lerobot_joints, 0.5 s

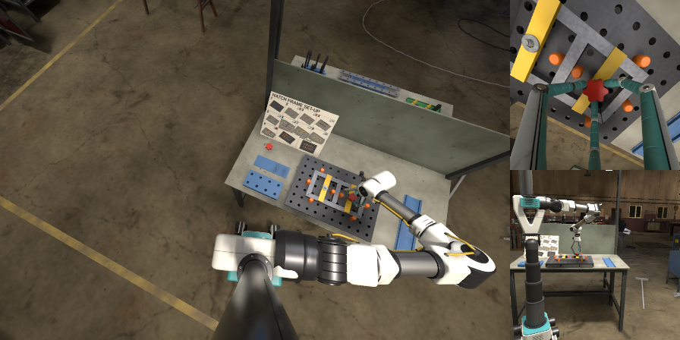R joints 7 90 -43 117 71 -58 136, 351 -515 923, 0 0 -100, -23 -97 0, 38, tips 0 -25 199, 24 13 198, -22 12 198. Torso joints 544. Base. Camera 27 -6 2043, 36 4 -93, 11 -99 -1
{"j1.pos": 7.2, "j2.pos": 89.5, "j3.pos": -43.4, "j4.pos": 116.7, "j5.pos": 71.2, "j6.pos": -58.4, "j7.pos": 135.7, "grip.pos": 22, "thumb_x.pos": 0.0, "thumb_y.pos": -24.7, "thumb_z.pos": 198.8, "index_x.pos": 23.5, "index_y.pos": 12.7, "index_z.pos": 198.5, "middle_x.pos": -22.1, "middle_y.pos": 11.6, "middle_z.pos": 198.1, "t1.pos": 544.4, "forward.pos": 0.0, "left.pos": 0.0, "turn_left.pos": 0.0}

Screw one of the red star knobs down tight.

{"j1.pos": 7.1, "j2.pos": 89.5, "j3.pos": -43.4, "j4.pos": 116.5, "j5.pos": 71.2, "j6.pos": -58.4, "j7.pos": 140.2, "grip.pos": 13, "thumb_x.pos": 0.0, "thumb_y.pos": 6.3, "thumb_z.pos": 187.8, "index_x.pos": -15.5, "index_y.pos": -8.8, "index_z.pos": 180.5, "middle_x.pos": 12.9, "middle_y.pos": -13.4, "middle_z.pos": 180.1, "t1.pos": 544.4, "forward.pos": 0.0, "left.pos": 0.2, "turn_left.pos": 0.0}
